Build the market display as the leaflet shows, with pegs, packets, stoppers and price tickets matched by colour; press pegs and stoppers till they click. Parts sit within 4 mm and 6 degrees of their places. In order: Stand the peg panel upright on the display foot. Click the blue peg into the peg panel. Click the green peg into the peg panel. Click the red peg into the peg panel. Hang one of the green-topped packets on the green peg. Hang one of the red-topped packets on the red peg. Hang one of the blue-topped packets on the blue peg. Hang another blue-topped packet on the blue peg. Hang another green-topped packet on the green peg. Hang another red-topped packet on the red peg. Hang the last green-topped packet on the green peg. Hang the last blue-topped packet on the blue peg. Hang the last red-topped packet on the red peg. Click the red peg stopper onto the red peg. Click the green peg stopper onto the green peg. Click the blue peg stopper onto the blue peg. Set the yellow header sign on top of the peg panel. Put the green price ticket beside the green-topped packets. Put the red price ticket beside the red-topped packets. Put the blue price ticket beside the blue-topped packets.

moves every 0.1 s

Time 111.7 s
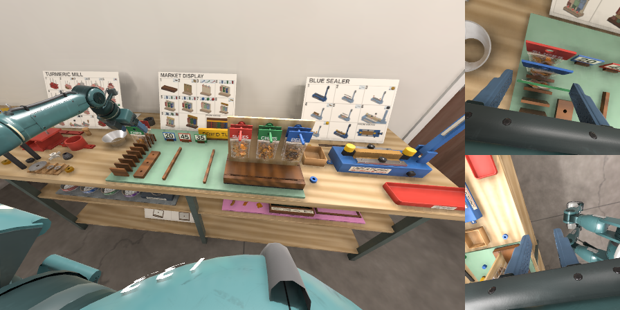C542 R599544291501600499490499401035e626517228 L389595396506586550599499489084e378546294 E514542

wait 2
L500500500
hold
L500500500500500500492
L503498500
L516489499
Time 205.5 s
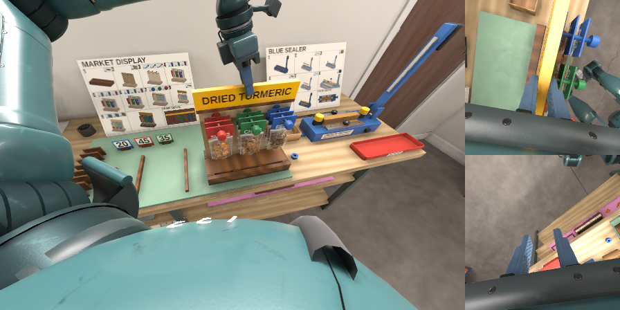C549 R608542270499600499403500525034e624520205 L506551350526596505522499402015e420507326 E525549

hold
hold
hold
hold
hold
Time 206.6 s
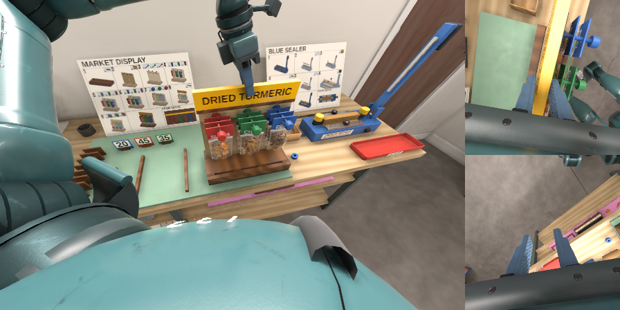C549 R608542270500600499403500525034e624520205 L506551350527596506522500403026e420508326 E525549

hold
hold
hold
hold
L500500501
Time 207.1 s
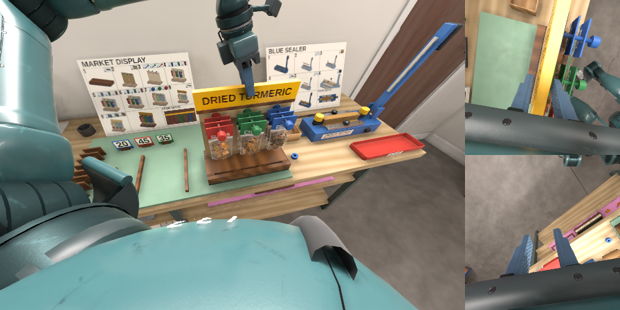C549 R608542270500600499403500525034e624520205 L506551350526596506522500402028e420507326 E525549

L499500503
L498500505
L498500506
L499500506
L499501505
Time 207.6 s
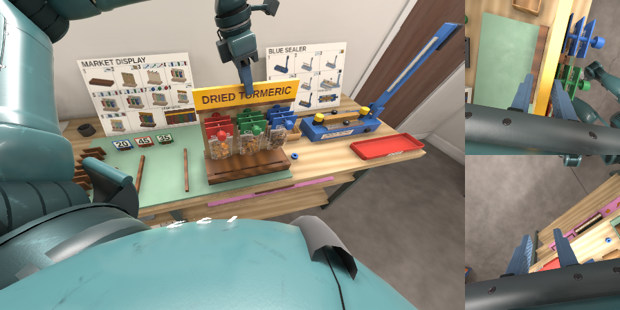C549 R608542270500600499403500525034e624520205 L505551352526596505522499402028e420508327 E525549

L499501505
L499500506
L499500506
L500500500
hold
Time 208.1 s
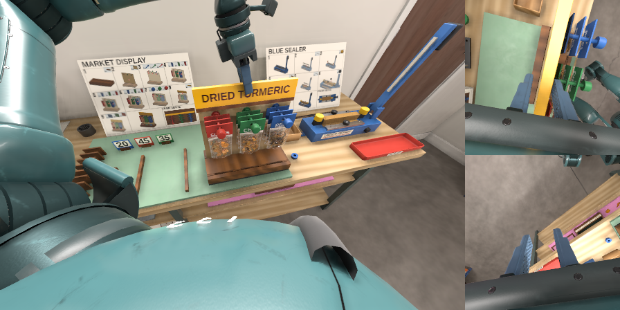C549 R608542270499600499403500525034e624520205 L505551354526596505522499402029e420509327 E525549

hold
hold
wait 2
L500500499
L501500497
L501500496
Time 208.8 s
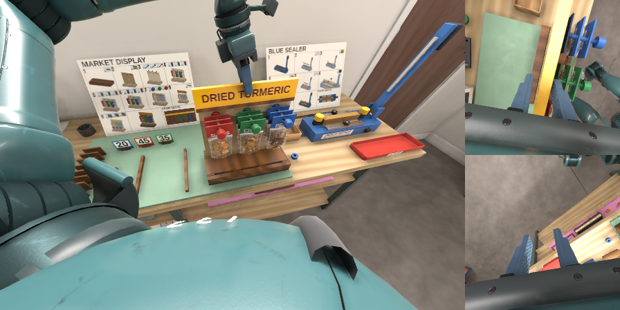C549 R608542270499600499403500525034e624520205 L505551353526596506522499403028e420508327 E525549

L501500497
L501500498
L501500498
L501499497
L501499497
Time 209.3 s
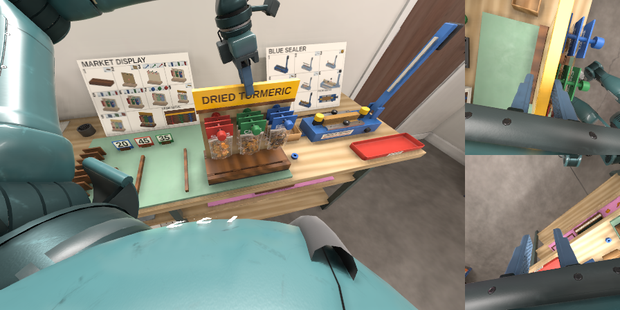C549 R608542270500600499403500525034e624520205 L505551351526596506522500403028e420508327 E525549

L500500498
hold
hold
hold
L498493499
L496485499
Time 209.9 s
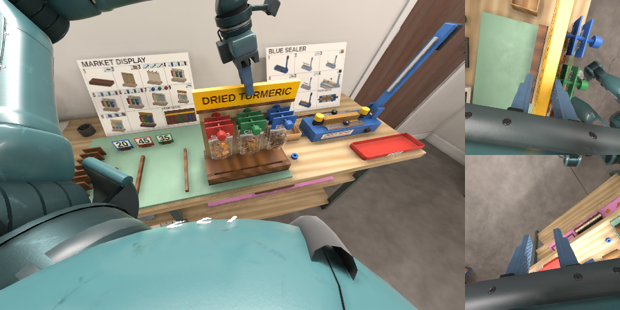C549 R608542270499600499403500525034e624520205 L505551351526596506522500402028e420508326 E525549

L494480499
L493480500500499500500
L490483510502491498500
L486488520504483496500e486497492
L482493526505480494500e483499491
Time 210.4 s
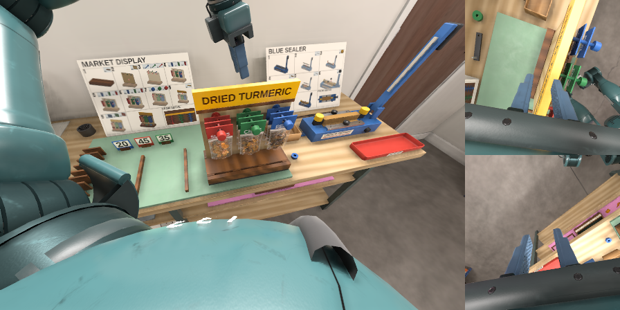C549 R608542270499600499403500525034e624520205 L500541355528595512535502406028e416506324 E525549

L481495528506479494540
L481498529506479494540
L481500530507479494540
L480502531507479494500
L479504531506479494500
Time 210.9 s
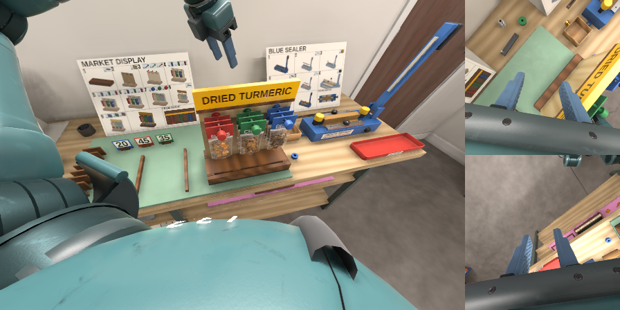C549 R608542270499600499403500525034e624520205 L491540369530590532565505424054e407508320 E525549

L479505530506480494500
L480505527506482495500e490504496
L484504521505486496500
L490501514503491497500
L495501506501496499500
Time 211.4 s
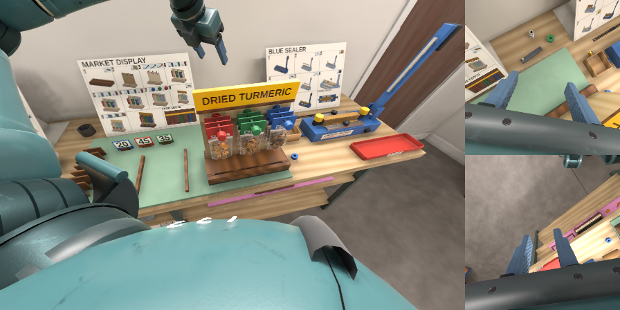C549 R608542270500600499403500525034e624520205 L481543382525583550586504450071e403511319 E525549

L499500502501499500500
hold
hold
B500500501
B498496508
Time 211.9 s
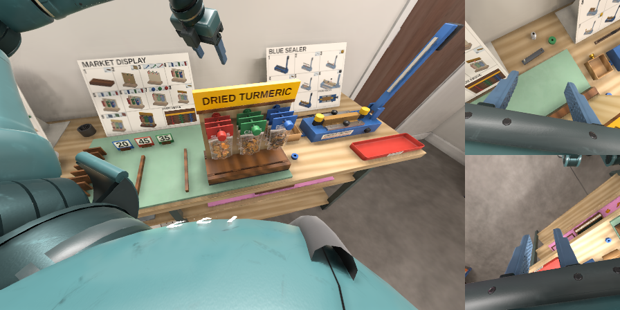C549 R608542270499600499403500525034e624520204 L480543383525582551587504451071e403512319 E525549

B495490522
B492482538
B490475552
B488470562
B487468568
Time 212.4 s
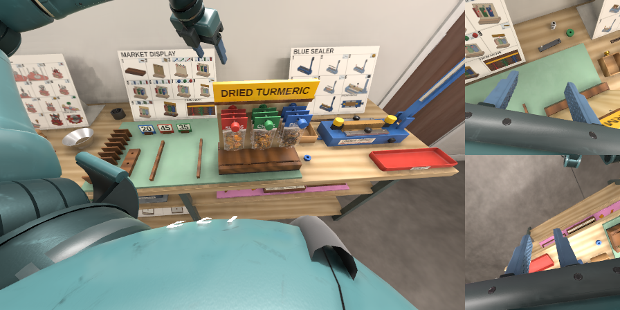C549 R608542270499600499403500525034e623520203 L480543383525582551587504451071e404512323 E525549

B486467570
B487468568
B488471563
B490475554
B492481541
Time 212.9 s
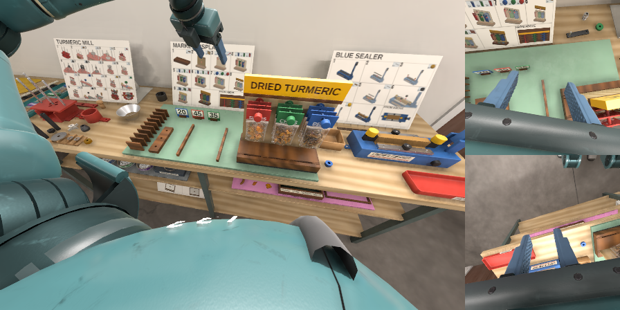C549 R608542270499600499403500525034e623520204 L480542383525582551587504451071e404512322 E525549

B495488526
B498495511
hold
hold
hold
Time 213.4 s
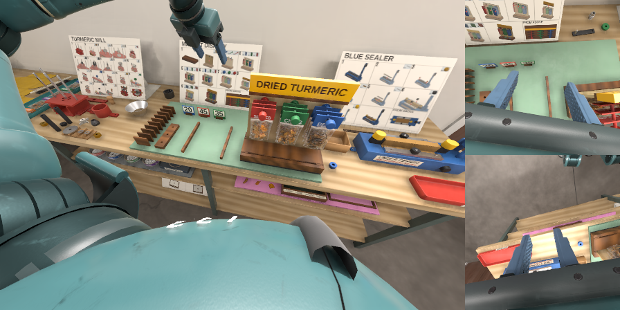C549 R608542270500600499403500525034e624520205 L480543383525582551587504451071e403511319 E525549

hold
L499522509501496499500
L497543518502492498500
L496554522502490498500
L496553521503489497500e504514508
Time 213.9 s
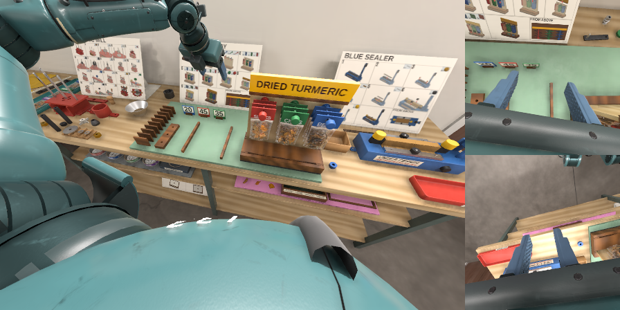C549 R608542270500600499403500525034e624520204 L479560390520581556592503462071e404517322 E525549

L497553520503490497500e507513509
L498554520503492497500e510515511
L498554520502493498500
L498553520502494498500
L499551521502496498500
